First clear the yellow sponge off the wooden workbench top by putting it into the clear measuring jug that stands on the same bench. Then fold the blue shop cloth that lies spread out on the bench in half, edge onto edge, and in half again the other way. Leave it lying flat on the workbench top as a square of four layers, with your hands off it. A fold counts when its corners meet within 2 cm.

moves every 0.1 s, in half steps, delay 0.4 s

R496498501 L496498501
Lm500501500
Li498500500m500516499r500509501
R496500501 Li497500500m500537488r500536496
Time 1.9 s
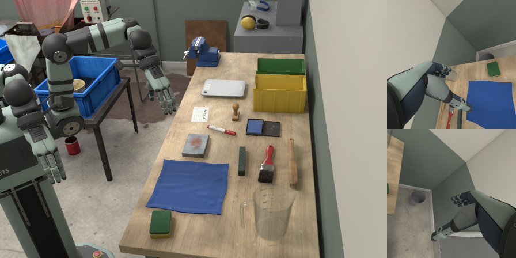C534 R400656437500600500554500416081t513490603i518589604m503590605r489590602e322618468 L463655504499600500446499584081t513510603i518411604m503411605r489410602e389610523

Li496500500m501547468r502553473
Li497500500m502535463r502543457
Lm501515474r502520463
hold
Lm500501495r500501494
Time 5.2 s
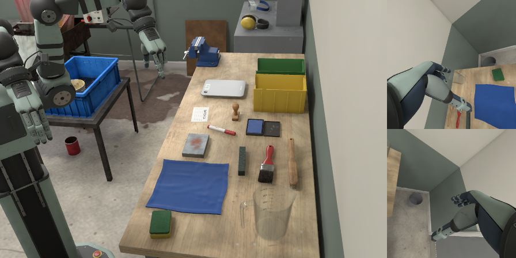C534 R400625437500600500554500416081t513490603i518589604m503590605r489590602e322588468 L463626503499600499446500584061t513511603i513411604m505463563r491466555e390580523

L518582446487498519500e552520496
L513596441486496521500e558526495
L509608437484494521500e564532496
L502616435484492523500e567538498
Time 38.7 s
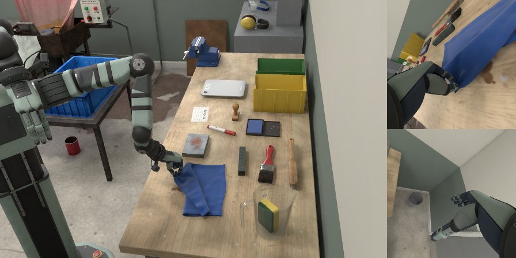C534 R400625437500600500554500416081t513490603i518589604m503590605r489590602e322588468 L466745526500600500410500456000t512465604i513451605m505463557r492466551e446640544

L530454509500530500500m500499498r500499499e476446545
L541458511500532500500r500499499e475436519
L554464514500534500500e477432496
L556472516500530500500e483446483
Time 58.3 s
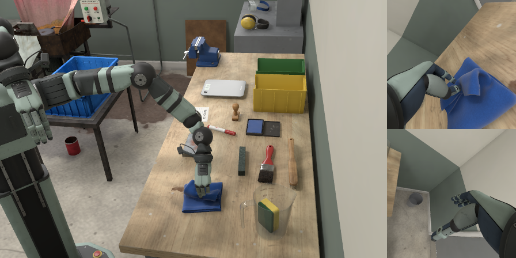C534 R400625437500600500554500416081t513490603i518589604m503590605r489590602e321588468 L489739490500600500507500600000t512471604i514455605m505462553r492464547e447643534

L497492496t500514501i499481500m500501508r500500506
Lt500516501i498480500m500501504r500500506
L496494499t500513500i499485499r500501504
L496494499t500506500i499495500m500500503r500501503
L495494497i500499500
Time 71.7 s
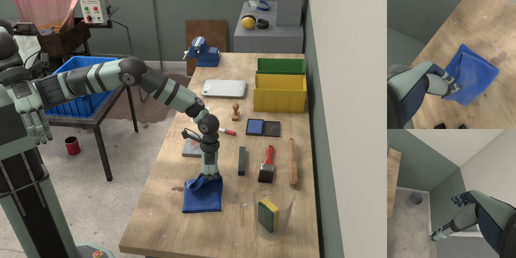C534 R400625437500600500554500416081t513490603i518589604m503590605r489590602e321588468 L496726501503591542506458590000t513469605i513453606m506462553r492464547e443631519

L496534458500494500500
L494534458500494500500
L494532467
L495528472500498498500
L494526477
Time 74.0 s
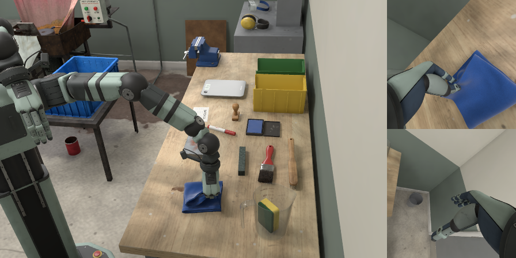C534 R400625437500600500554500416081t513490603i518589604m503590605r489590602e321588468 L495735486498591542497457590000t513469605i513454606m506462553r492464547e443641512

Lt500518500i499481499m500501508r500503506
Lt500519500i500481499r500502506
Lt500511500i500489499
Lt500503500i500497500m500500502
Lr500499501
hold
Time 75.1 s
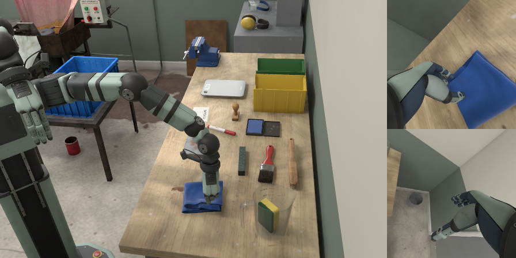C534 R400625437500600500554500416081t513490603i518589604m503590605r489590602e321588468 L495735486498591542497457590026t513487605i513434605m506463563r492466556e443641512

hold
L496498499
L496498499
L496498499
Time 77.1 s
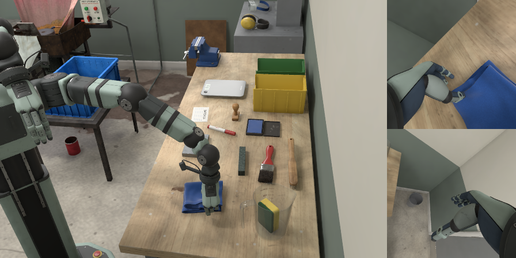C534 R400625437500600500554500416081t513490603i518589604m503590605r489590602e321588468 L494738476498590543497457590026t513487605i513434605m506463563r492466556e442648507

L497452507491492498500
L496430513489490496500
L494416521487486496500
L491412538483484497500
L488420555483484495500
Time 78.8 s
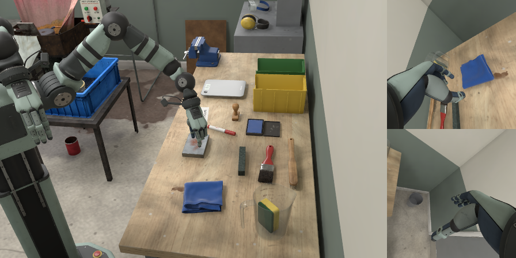C534 R400625437500600500554500416081t513490603i518589604m503590605r489590602e322588468 L488699520499600504460496592026t513487605i513434605m506463563r492466556e430605547

hold
hold
hold
hold
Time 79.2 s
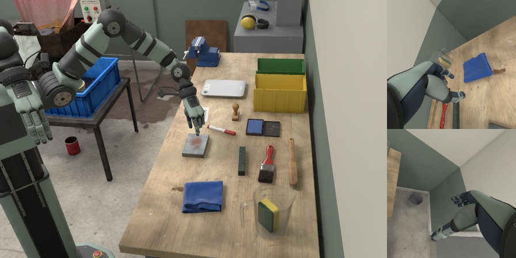C534 R400626437500600500554500416081t513490603i518589604m503590605r489590602e322588468 L486696527500600499456501590026t513487605i513434605m506463563r492466556e428602548

hold
hold
hold
hold
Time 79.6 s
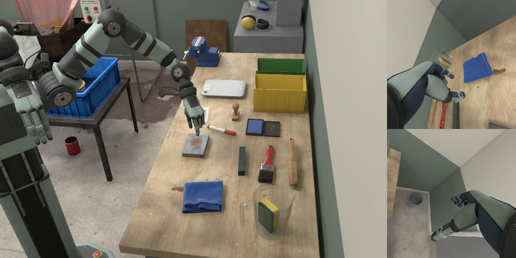C534 R400625437500600500554500416081t513490603i518589604m503590605r489590602e322588468 L486696527500600500456500590026t513487605i513434605m506463563r492466556e428602548

hold
hold
hold
hold
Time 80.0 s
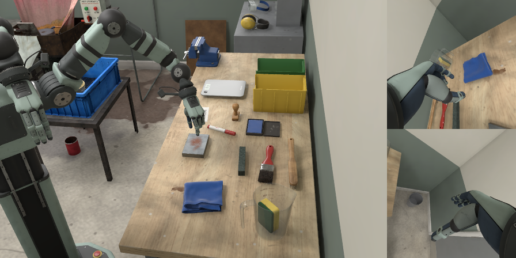C534 R400625437500600500554500416081t513490603i518589604m503590605r489590602e322588468 L487696527500600500456500590026t513487605i513434605m506463563r492466556e428602548

done
